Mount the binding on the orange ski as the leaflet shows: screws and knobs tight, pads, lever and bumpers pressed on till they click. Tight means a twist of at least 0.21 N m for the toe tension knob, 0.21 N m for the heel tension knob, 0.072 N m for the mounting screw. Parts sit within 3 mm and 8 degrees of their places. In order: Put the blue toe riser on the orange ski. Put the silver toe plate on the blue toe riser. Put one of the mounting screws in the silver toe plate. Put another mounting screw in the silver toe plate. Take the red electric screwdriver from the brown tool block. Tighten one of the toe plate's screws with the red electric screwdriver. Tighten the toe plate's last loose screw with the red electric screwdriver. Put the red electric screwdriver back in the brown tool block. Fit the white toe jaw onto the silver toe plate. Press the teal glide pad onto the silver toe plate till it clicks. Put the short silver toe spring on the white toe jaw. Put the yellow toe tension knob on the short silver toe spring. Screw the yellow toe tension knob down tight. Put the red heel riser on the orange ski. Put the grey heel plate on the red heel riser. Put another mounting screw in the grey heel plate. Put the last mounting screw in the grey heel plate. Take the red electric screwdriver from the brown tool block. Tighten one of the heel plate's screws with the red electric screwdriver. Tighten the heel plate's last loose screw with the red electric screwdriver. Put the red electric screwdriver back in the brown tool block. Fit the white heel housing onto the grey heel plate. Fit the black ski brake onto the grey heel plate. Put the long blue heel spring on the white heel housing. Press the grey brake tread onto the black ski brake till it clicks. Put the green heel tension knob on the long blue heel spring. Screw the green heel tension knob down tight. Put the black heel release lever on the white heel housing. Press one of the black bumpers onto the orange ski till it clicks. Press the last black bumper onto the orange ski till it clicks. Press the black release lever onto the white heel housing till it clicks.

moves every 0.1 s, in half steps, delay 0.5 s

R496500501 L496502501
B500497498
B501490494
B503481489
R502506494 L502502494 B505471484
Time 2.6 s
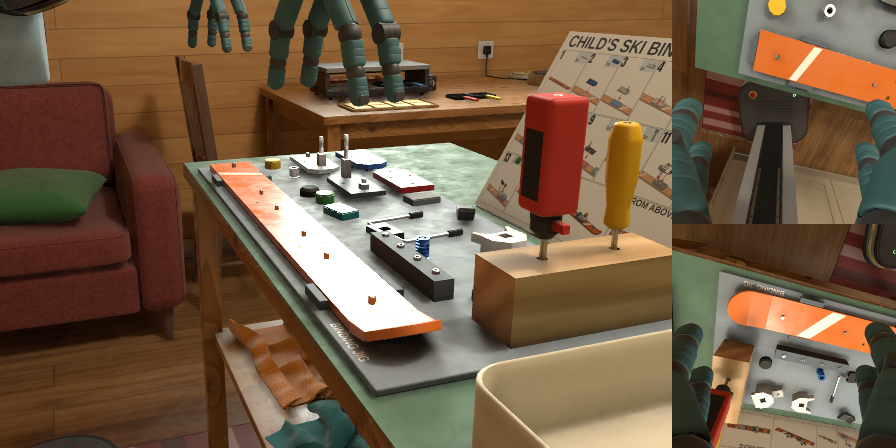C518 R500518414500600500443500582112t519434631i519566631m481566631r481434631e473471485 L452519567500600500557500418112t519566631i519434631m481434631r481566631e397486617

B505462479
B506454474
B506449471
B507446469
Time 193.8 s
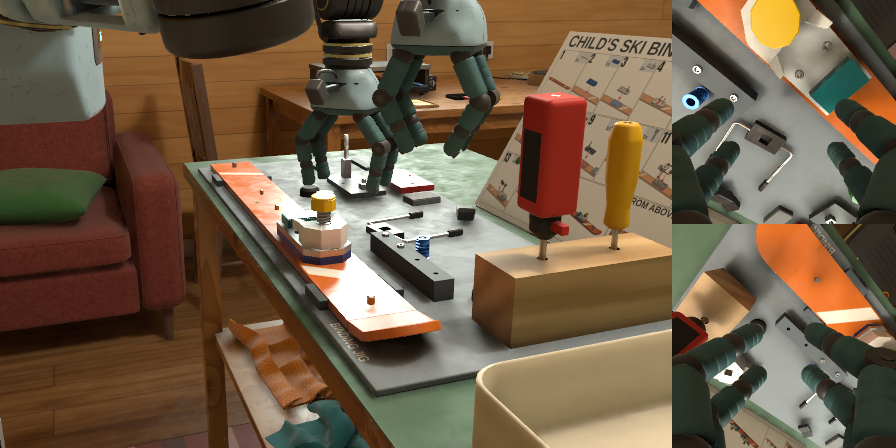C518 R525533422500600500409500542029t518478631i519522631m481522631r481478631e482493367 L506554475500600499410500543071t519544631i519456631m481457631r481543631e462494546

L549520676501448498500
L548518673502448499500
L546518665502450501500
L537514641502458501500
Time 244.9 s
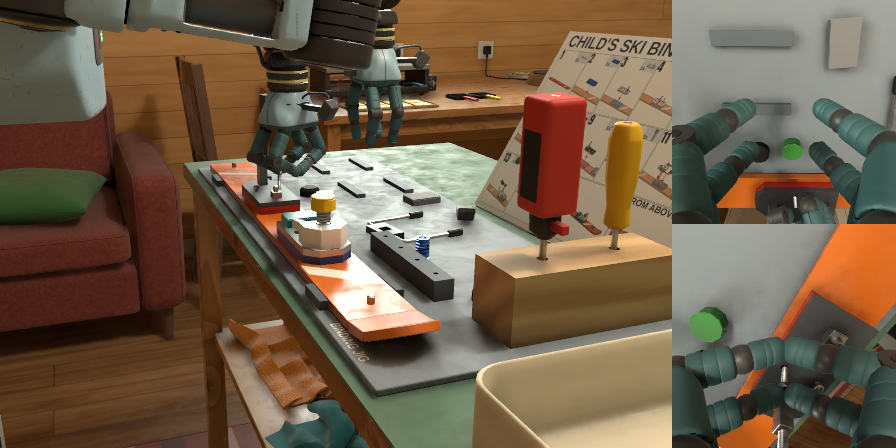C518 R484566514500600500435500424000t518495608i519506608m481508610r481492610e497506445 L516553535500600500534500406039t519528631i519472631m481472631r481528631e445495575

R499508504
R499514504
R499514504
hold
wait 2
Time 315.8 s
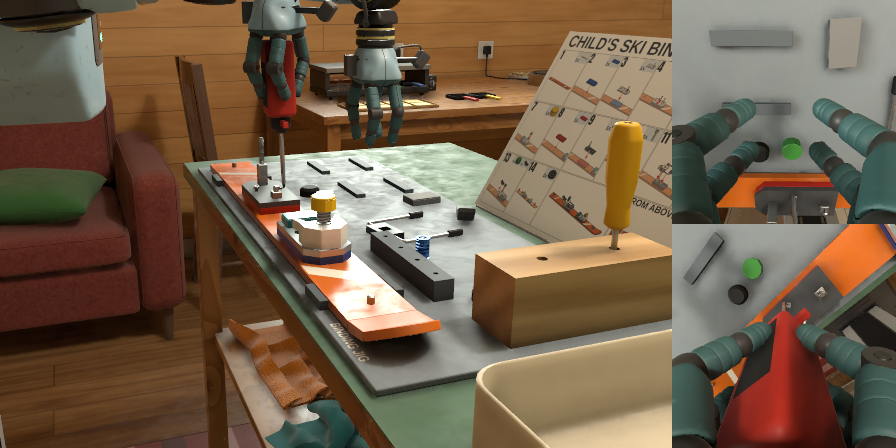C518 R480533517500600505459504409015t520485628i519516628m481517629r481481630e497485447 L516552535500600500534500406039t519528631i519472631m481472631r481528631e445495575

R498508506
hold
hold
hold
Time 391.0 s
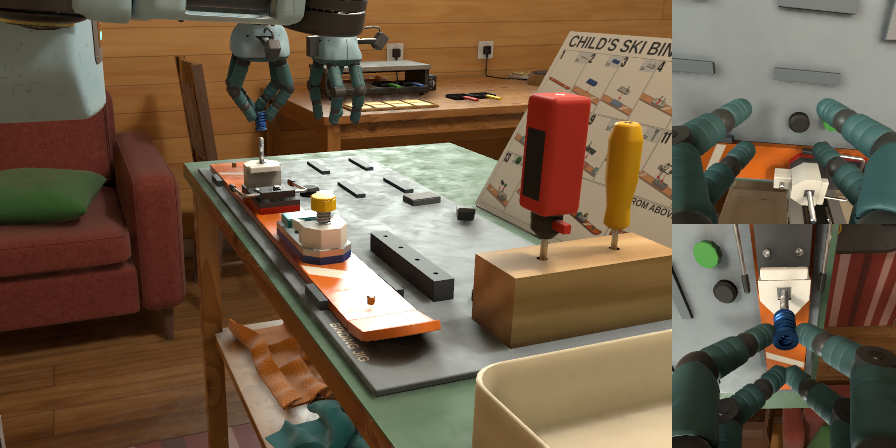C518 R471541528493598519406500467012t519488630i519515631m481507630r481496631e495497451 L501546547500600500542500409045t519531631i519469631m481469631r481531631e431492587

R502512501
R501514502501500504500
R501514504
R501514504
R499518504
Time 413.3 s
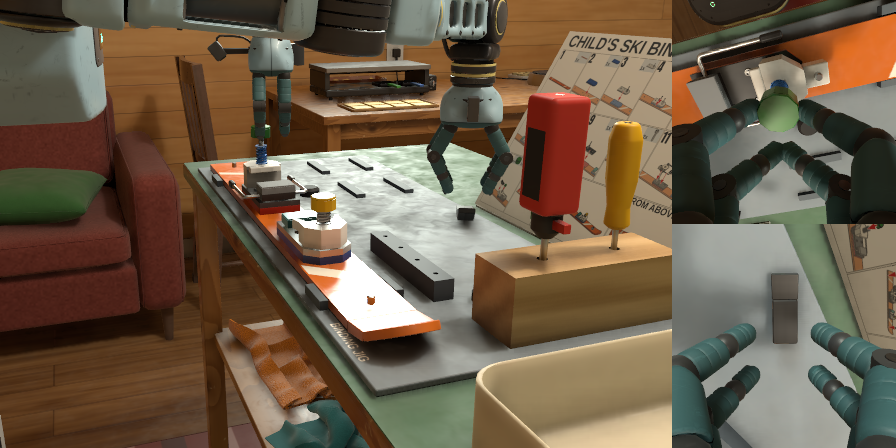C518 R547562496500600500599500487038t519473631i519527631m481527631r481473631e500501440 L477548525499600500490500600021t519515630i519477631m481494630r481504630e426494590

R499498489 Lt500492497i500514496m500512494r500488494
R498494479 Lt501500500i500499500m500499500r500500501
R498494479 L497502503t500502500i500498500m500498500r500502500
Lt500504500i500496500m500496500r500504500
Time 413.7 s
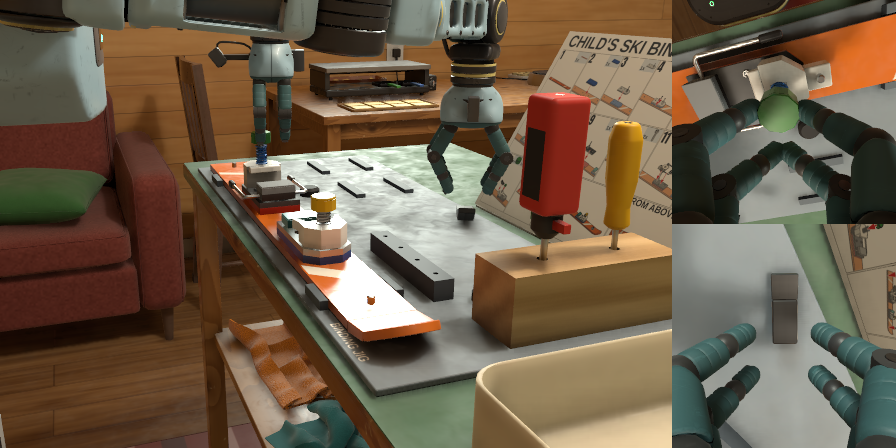C518 R547562496500600500599500487038t519473631i519527631m481527631r481473631e500501440 L477550525499600500490500600021t519515630i519477631m481494630r481504630e426494590

Lt500510500i500490500m500485500r500516500
L496502505500498500500t500515500i500487500m500482500r500521500
L489502503501482498500t500510500i500493500m500484500
L481502500501466498500t500496500i500505500m500505500r500497500
L478502497499460498500t500496501i500505500m500505500r500494500
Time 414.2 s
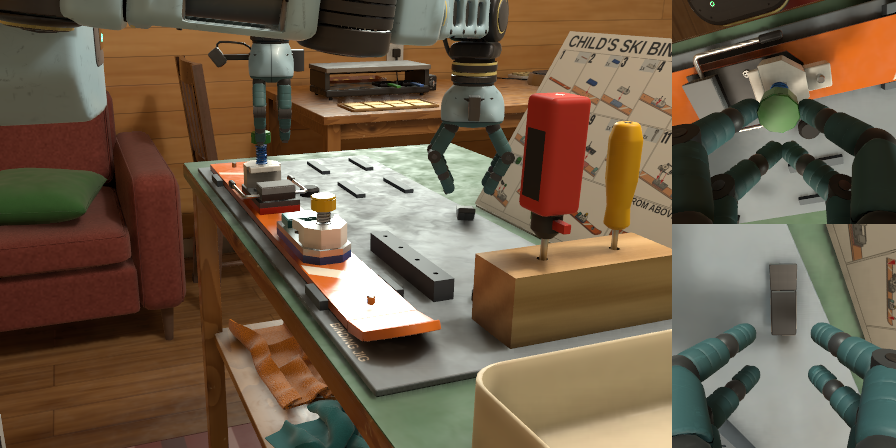C518 R547561494500600500599500487038t519473631i519527631m481527631r481473631e501501436 L477550525499600500490500600025t519517631i519476631m481492631r481506631e426494590

L479502494498466499500t500496501i500505500m500505500r500495500e541510477
L485502489500474500500t500495500i500505500m500505500r500494500e545582468
L486502498500474500500i500505500m500505500r500494500e539640453
L490504505498480499500t500494500i500505500m500505500e533632454
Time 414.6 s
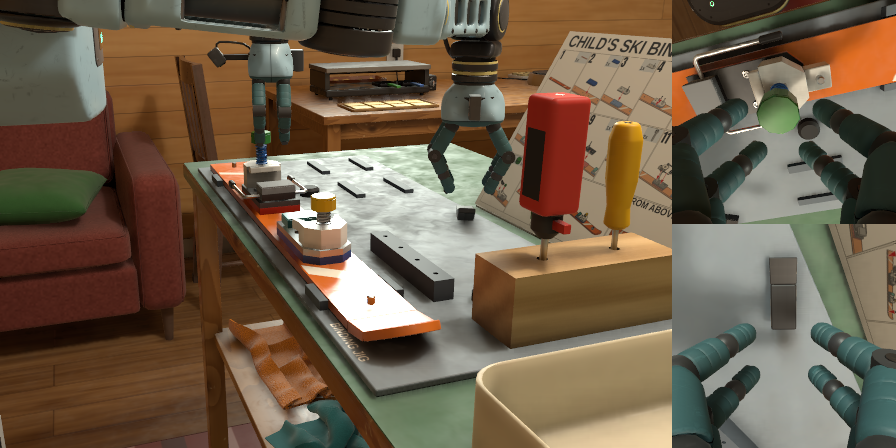C518 R547561493500600500599500487038t519473631i519527631m481527631r481473631e501501435 L476550525500600500486499599048t519530631i519465631m481475631r481524631e426494590

L492504512498484499500t500495500i500505500m500505500r500494500
Lt500495500i500505500m500505500r500494500
L496504505500510500500t500495500i500505500m500505500r500494500
L497504503500554500500t500495500i500505500m500505500r500494500
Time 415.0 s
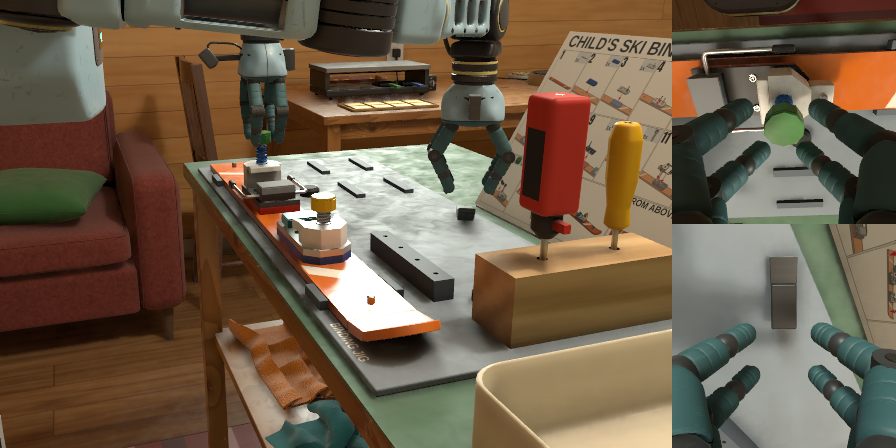C518 R547561493500600500599500487038t519473631i519527631m481527631r481473631e501501435 L474550524500600500470500595037t519524631i519471631m481482631r481517631e425497590

L499504504500600500500t500495500i500505500m500506500e546488480
L497504503500634500500t500495500i500505500m500506500
L497504503500648500500t500495500i500505500r500498499
L495504503499654502500t500495500i500505500
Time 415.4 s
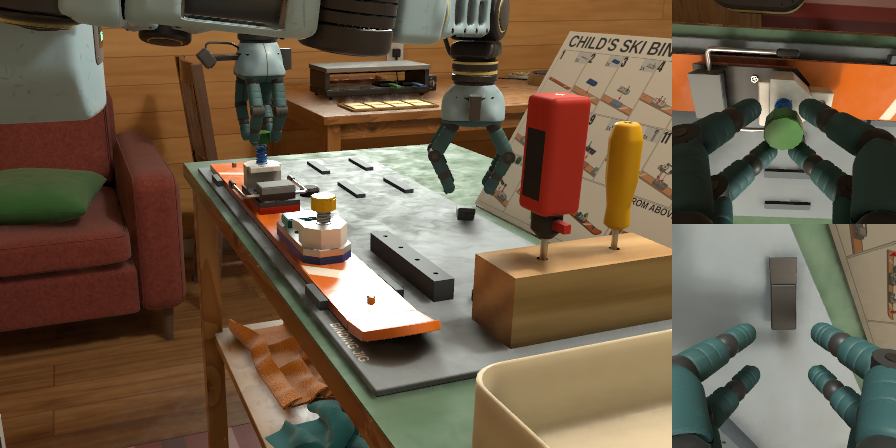C518 R547561493500600500599500487038t519473631i519527631m481527631r481473631e501501435 L473550524500600500462500592023t519516631i519478631m481489631r481509631e423513588

L495504503499656502500t499500500i500505500
L494504505500656500500t500492496i500512495m500513493r500485493
L494504505500656500500t500481489i500528484m500529481r500469480
R499500504 L494504506500656500500t500471480i500540470m500540465r500457464
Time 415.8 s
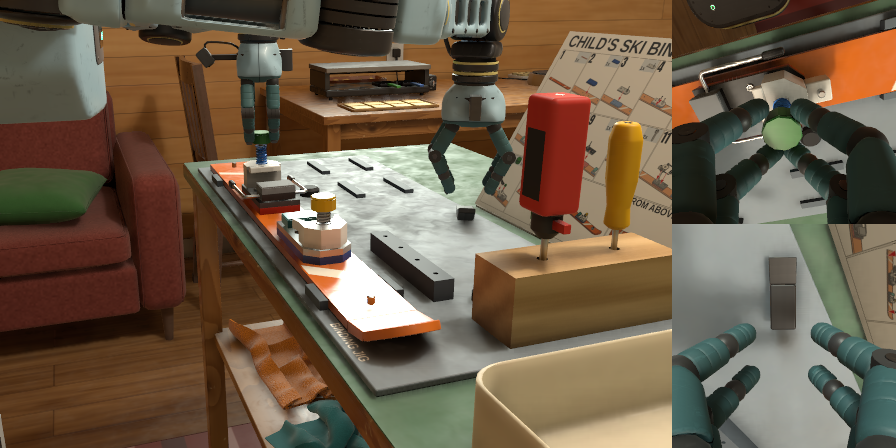C518 R547561493500600500599500487038t519473631i519527631m481527631r481473631e501501435 L473550524500600500511500599011t519511631i519483631m481494632r481507632e424511588

L496502507500658500500t499472481i500540470m500541463r500457462
L496500507500658500500t499476483i500535472
L496500507500658500500t498480486i500533474
L498500506500656500500i500533473
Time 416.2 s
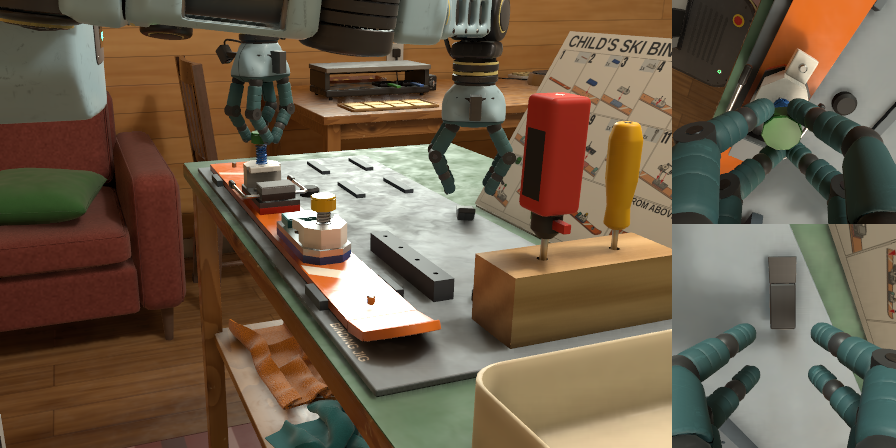C518 R547561493500600500599500487038t519473631i519527631m481527631r481473631e501501435 L473550524500600500574500567007t519510631i519486631m481495632r481508632e424510588

L498500506500656500500
L498500506501656498500
L498500506501656498500i500534473
L498500506501656498500
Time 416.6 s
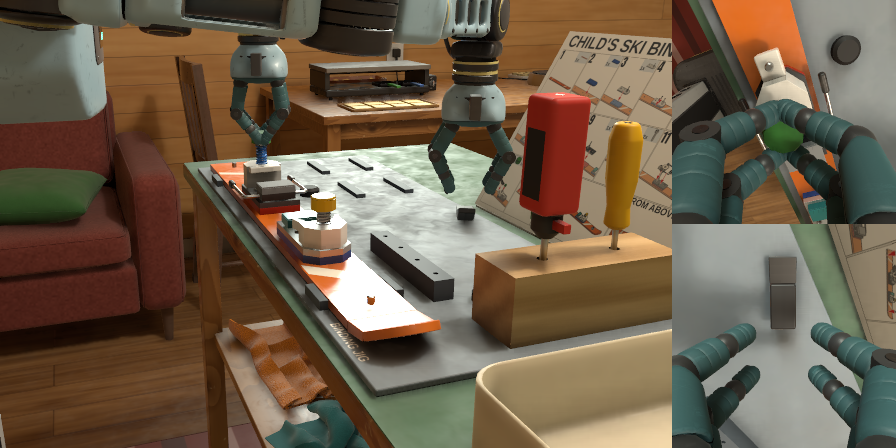C518 R547561493500600500599500487038t519473631i519527631m481527631r481473631e501501435 L473550524500600500600500490000t520501627i519493628m481497630r481506632e423508589

L498500506501658498500
L498500506500658500500
L498500506498658499500i500534472
L498500506498656499500e546486479
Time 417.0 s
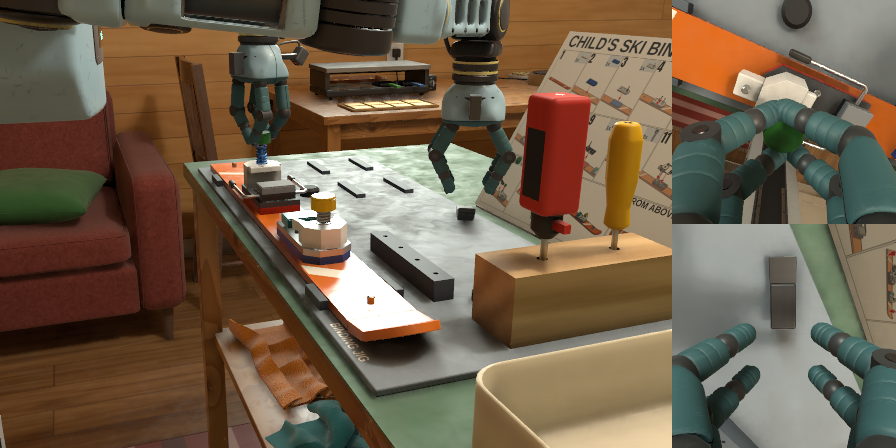C518 R547561493500600500599500487038t519473631i519527631m481527631r481473631e501501435 L473550524499600500559500420000t520501627i519493628m481497630r481506632e424507589

L498500506498656499500
L498500506499656498500
L498500506498656499500t498480486
L499500504498656499500
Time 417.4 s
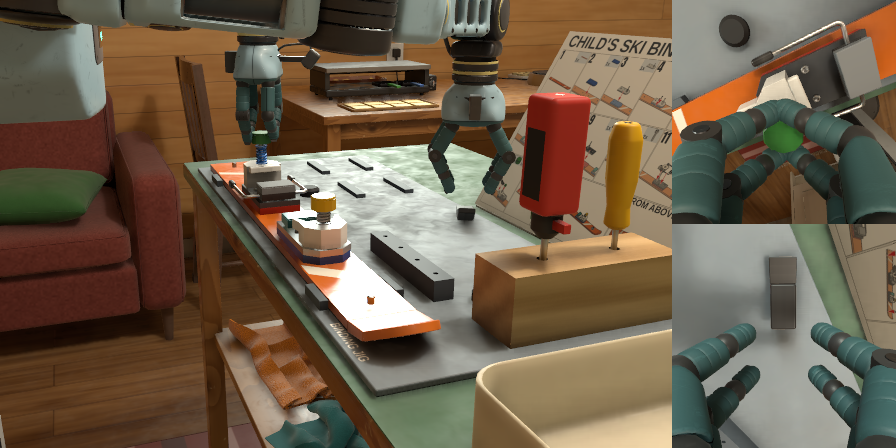C518 R547561493500600500599500487038t519473631i519527631m481527631r481473631e501501435 L472550524499600500469500405000t520501627i519493629m481497630r481506632e424506589

L499500504500658500500t499481486i500533473m500538466r500458463
L499500504498658499500t499491494i500523485m500525481r500470479
L499500504498644499500t498508502i500502498m500501496r500495495
L499500504498600499500t498517505i500490502m500486501r500511499
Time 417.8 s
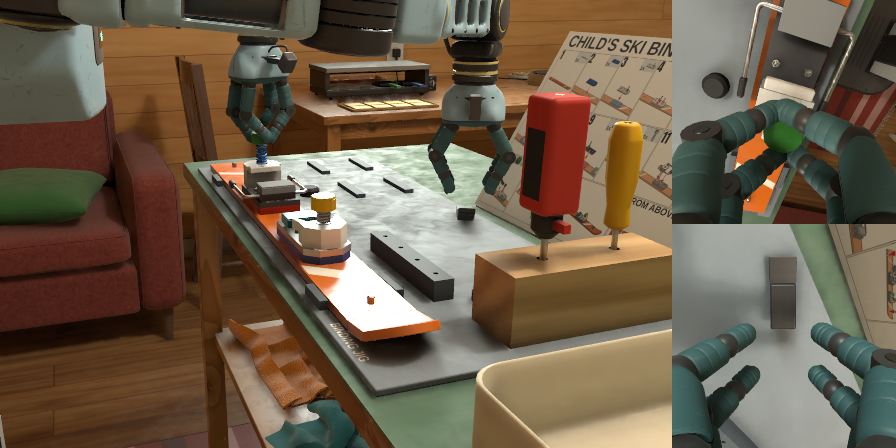C518 R547561493500600500599500487038t519473631i519527631m481527631r481473631e501501435 L472551524499600500414500449000t520500627i519493629m481497630r481506632e424504590

L499500504500556500500t498517505i500488503m500486501r500511500
Lt499516504i500486503m500485502
Lt499507501i500490502m500490501r500506501
Lt500502500i500497500m500496500r500503500
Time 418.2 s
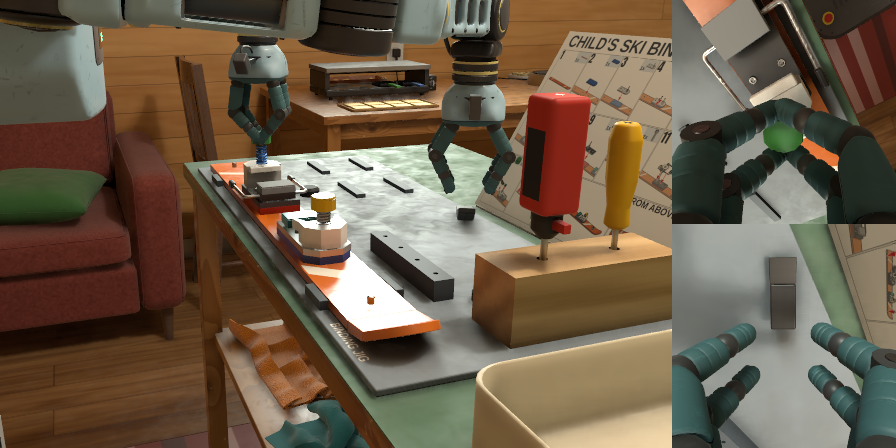C518 R547561493500600500599500487038t519473631i519527631m481527631r481473631e501501435 L472551524500600501405500530000t521500626i519493629m481497630r481506632e424503590

Lt500498500i500501500m500500499
L497502503498486499500t500498500m500502500
L497502503498444499500
L497502503498400499500
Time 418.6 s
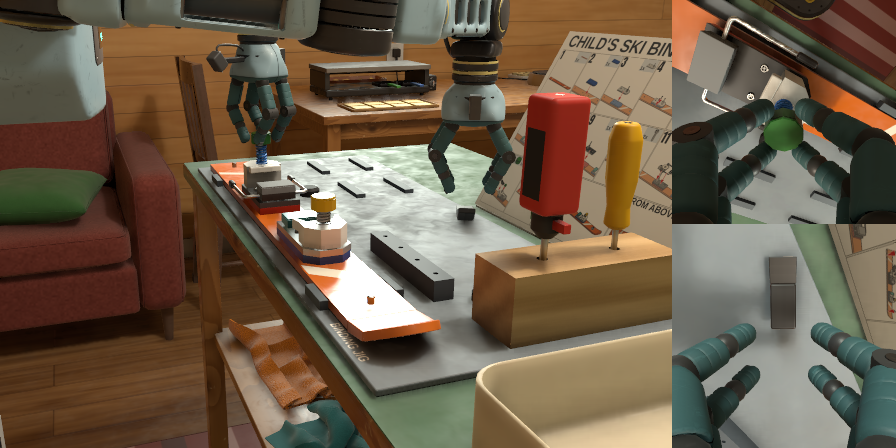C518 R547561493500600500599500487038t519473631i519527631m481527631r481473631e501501435 L473550524500600500427500568020t519519632i519482631m481483631r481516631e424503590

L497502503500368500500
L497502503500352500500
L497502503500346500500e547502475
L496504505500344500500
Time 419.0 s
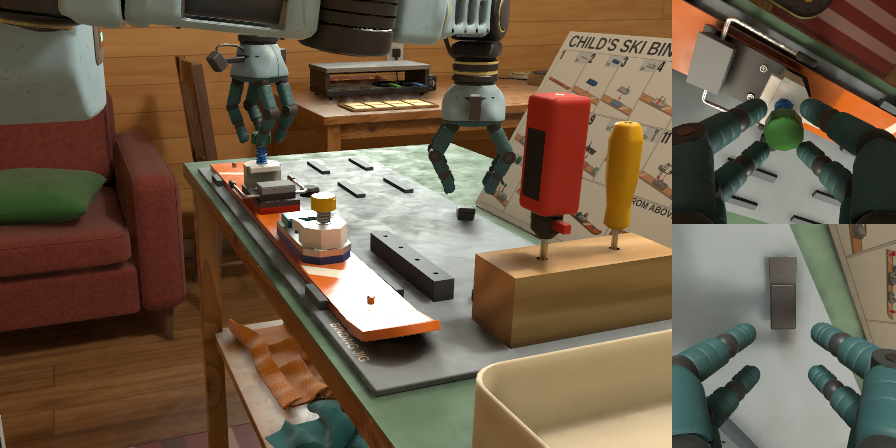C518 R547561493500600500599500487038t519473631i519527631m481527631r481473631e501501435 L473550524500600500426500568021t519518632i519481631m481481631r481518631e424503590

L496504505498344499500
L498504506498344499500
L499502504500344500500
L497502503500344500500
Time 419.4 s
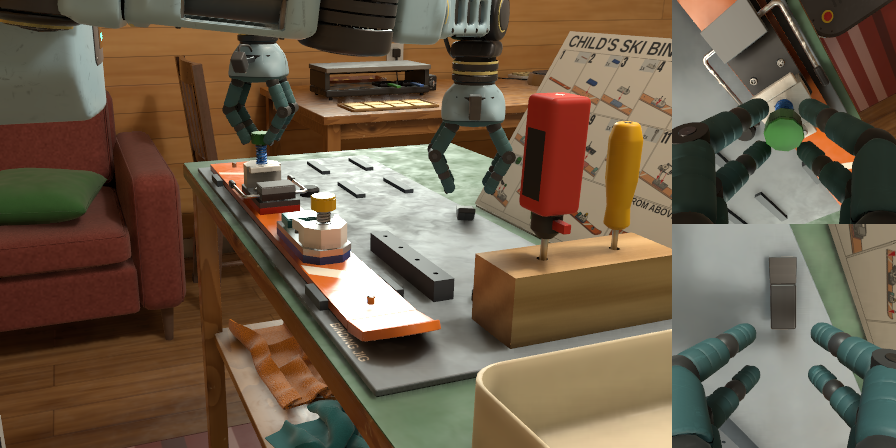C518 R547561493500600500599500487038t519473631i519527631m481527631r481473631e501501435 L473550524500600500401500515020t519518632i519481631m481482631r481518631e424504590

L497502503500344500500
L497502503501344498500
L497504503500344500500
L497504503500344500500
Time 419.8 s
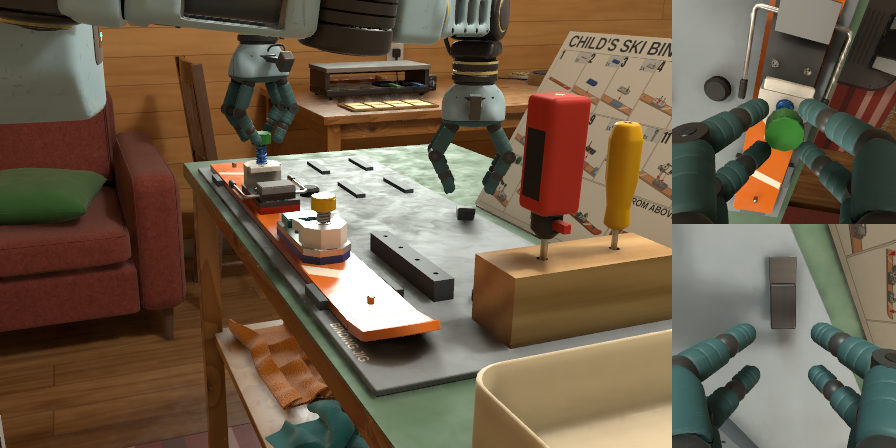C518 R547561493500600500599500487038t519473631i519527631m481527631r481473631e501501435 L473550524500600500423500437020t519518632i519482631m481482631r481518631e424504590

L499504504500344500500
L499502504500342500500e544506478
L499502504500342500500
L497502503500342500500
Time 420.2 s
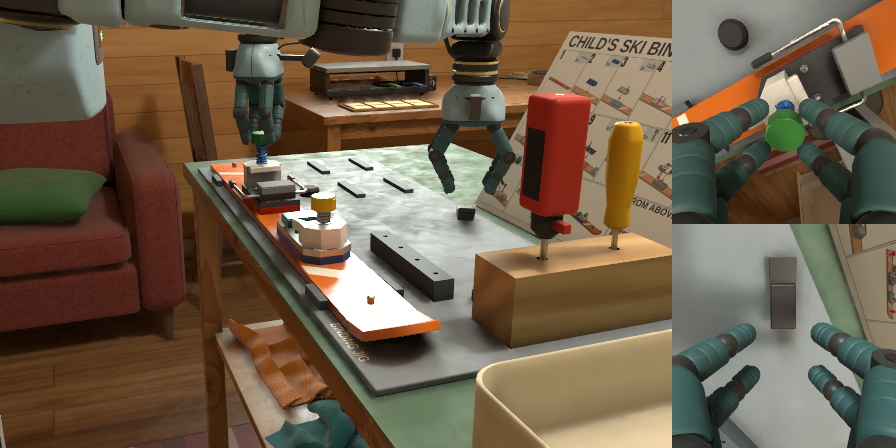C518 R547561493500600500599500487038t519473631i519527631m481527631r481473631e501501435 L473550524500600500495500400020t519518632i519482631m481482631r481518631e424506589

L497502503500344500500
L497504503500344500500
L497504503500344500500
L497504503500344500500
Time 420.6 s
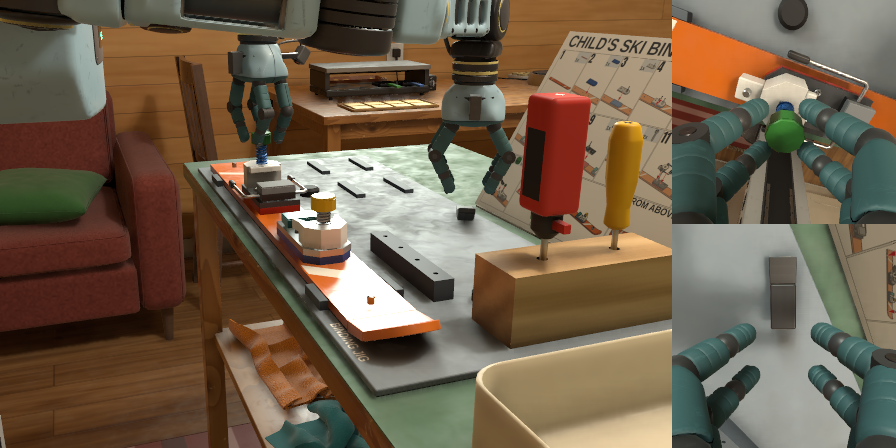C518 R547561493500600500599500487038t519473631i519527631m481527631r481473631e501501435 L473550524500600500571500429020t519518632i519482631m481482631r481518631e424507589

L497502503500344500500
L499502504500344500500
L499502504498344499500
L499504504498342499500t500494500i500506500m500506500r500495500
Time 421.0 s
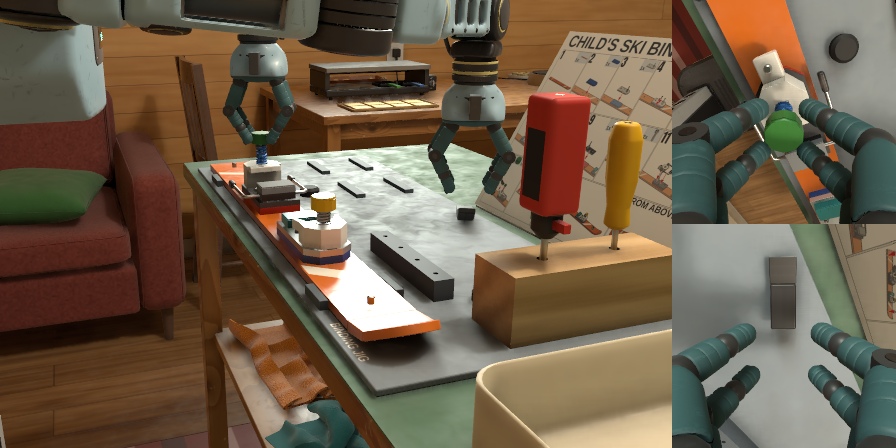C518 R547561493500600500599500487038t519473631i519527631m481527631r481473631e501501435 L473550524500600500600500506020t519518632i519482631m481482631r481518631e424508589

L497504503500342500500
L497504503500356500500t500494500r500495500
L497504503500400500500t500494500i500506500m500506500r500495500
L499504504498458499500t500494500i500506500m500506500r500495500
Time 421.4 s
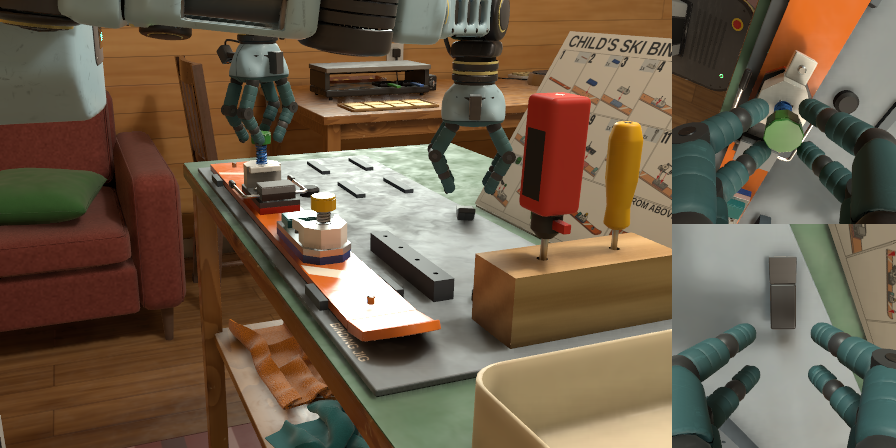C518 R547561493500600500599500487038t519473631i519527631m481527631r481473631e501501435 L473550524500600500563500578020t519518632i519482631m481482631r481518631e424510588

L499504504498532499500t500494500i500501500r500495500
L498504506498592499500t500497499i500504499m500503499r500497499
L498504506500630500500t500486492i500522488m500521488r500479489e547474483
L497502503500648500500t500475484i500538474m500536474r500464475
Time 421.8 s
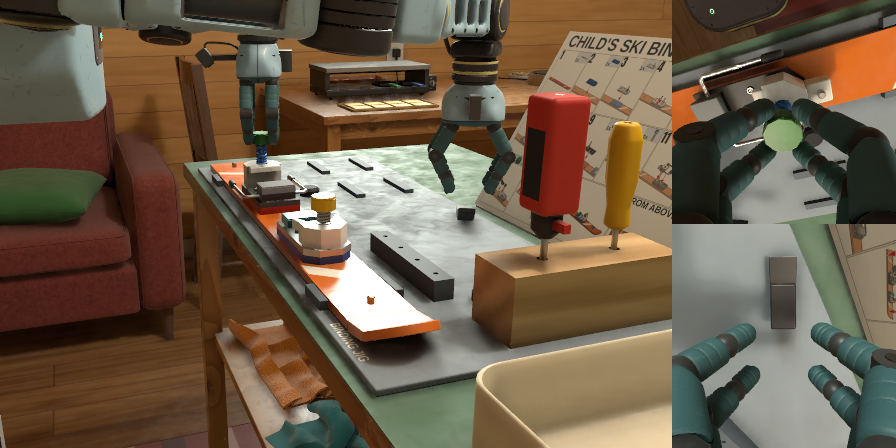C518 R547561493500600500599500487038t519473631i519527631m481527631r481473631e501501435 L473550524500600500485500599010t519513632i519486631m481487631r481514631e424512588

L497502503500652500500t499471479i500542465m500541465r500460467
L496498505500656500500t499475482i500539467m500537468r500464470
L496498505500656500500m500535469
L496498505500656500500
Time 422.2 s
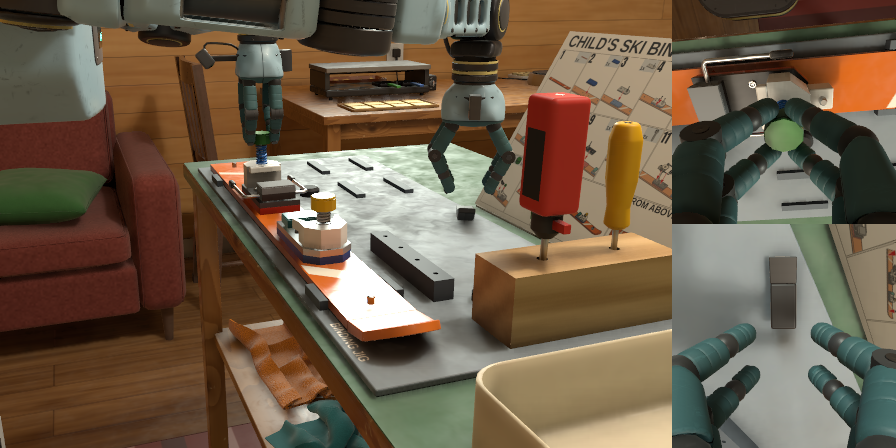C518 R547561493500600500599500487038t519473631i519527631m481527631r481473631e501501435 L473550524500600500483500599003t519507632i519488632m481491632r481510631e423512588

L498500506498656499500r500464469e546486479
L498500506498656499500t497479485
L498500506498656499500m500533470r500463468
L498500506500658500500t497481486
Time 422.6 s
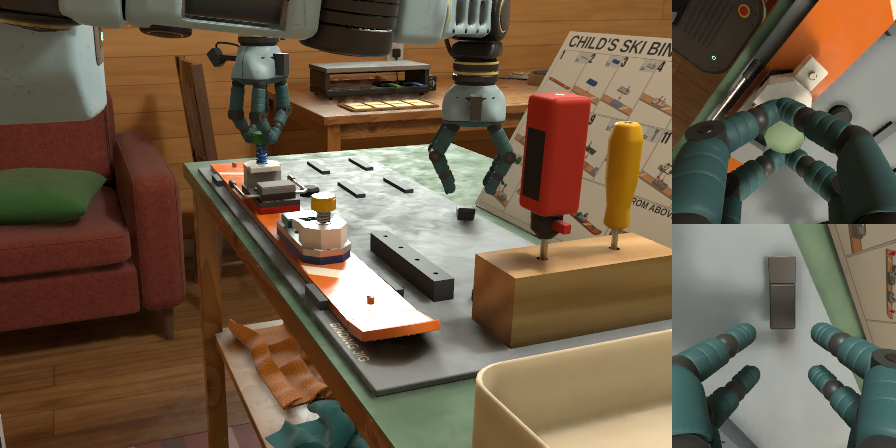C518 R547561493500600500599500487038t519473631i519527631m481527631r481473631e501501435 L473551524500600500567500575000t521500628i519494630m481499628r481504629e424508589

L500500506500658500500i500540465r500462467
L501500504500658500500
L501500504498656499500
L499500504498656499500
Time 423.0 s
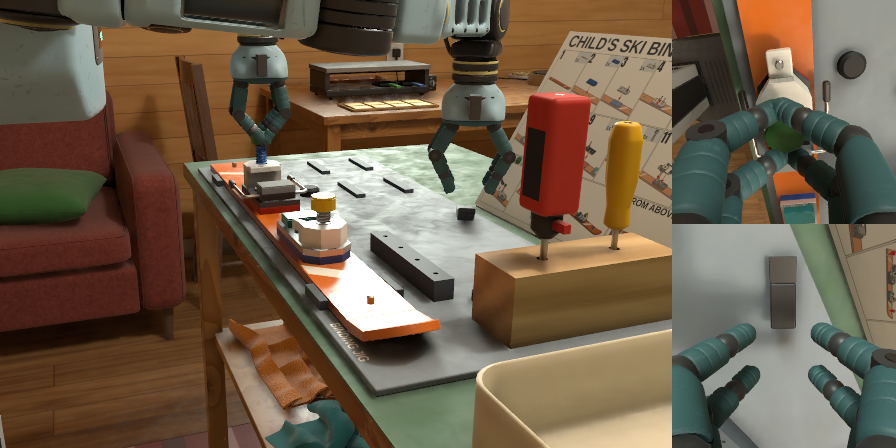C518 R547561493500600500599500487038t519473631i519527631m481527631r481473631e501501435 L472551524500600500599500511000t521497626i519494631m481500628r481506630e424507589

L499500504498656499500
L499500502498656499500r500461466
L499500502498658499500t497481486m500531472
L499500502498658499500
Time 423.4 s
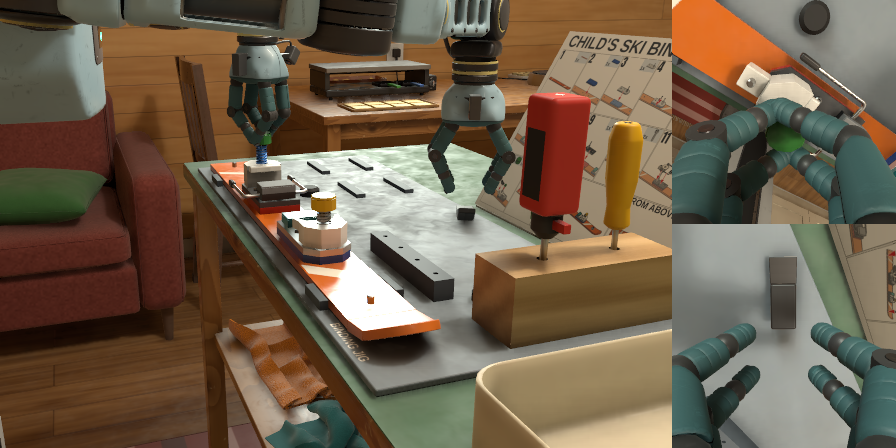C518 R547561493500600500599500487038t519473631i519527631m481527631r481473631e501501435 L472551524499600501567501426000t521497626i519494631m481501627r481506631e424505589

L499500502500658500500e549486477
L498500499500656500500r500460465
L498500499500656500500
L496502501499656502500
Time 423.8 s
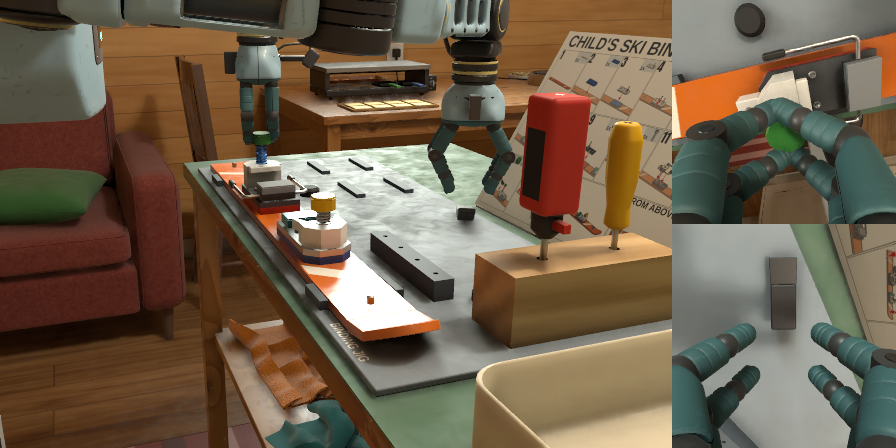C518 R547561493500600500599500487038t519473631i519527631m481527631r481473631e501501435 L472551524500600500501500400000t521497626i519493631m481501627r481507631e424505590

L496502501499658502500
L496502501499658502500t497482487i500539467m500529474r500460466
L495502503500658500500t498492494i500527481m500517487r500471480
L495500503498642499500t498509502i500504495m500494500r500495495
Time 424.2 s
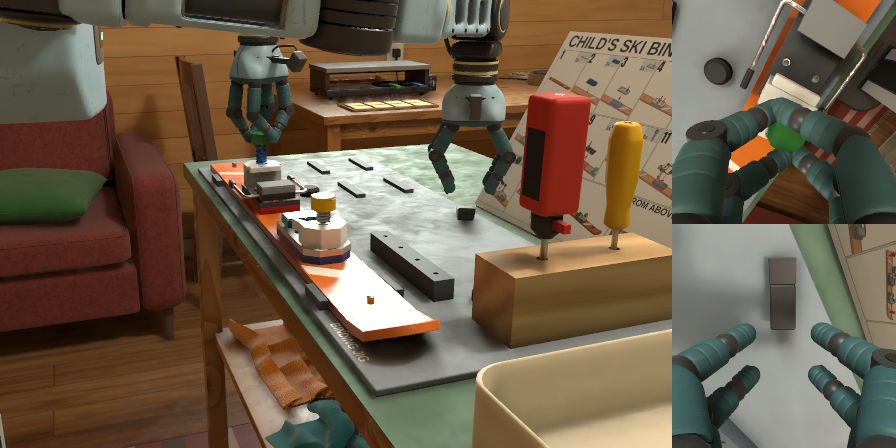C518 R547561493500600500599500487038t519473631i519527631m481527631r481473631e501501435 L473551524500600501420501441000t521497626i519493631m481502627r481508632e424503590

L494502505500602500500t498520505i500489500m500481505r500509500
L494500505t498520505i500488501m500480505r500510500
Lt498520506m500480505r500513502
Lt498512502i500493501m500486502r500509501
